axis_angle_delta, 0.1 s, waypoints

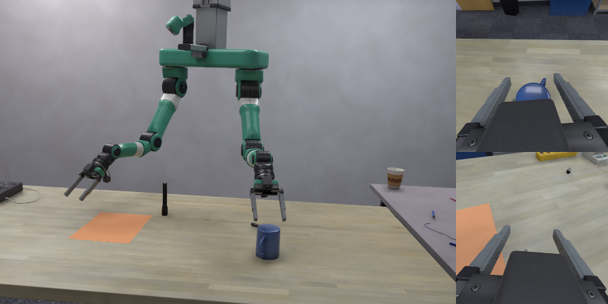R 598 -260 93, 79 -8 -61, -10 -100 0, 80. L 532 528 137, 68 41 -60, 52 -85 0, 80. Base. Camera 1711 955 585, -88 -44 -19, -45 89 3

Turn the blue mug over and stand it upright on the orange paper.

right position: 0.0 0.0 0.0
left position: 0.0 0.0 -3.0; rotation: 0.07 -0.95 -0.32 0.1
base: 0.0 0.0 0.0
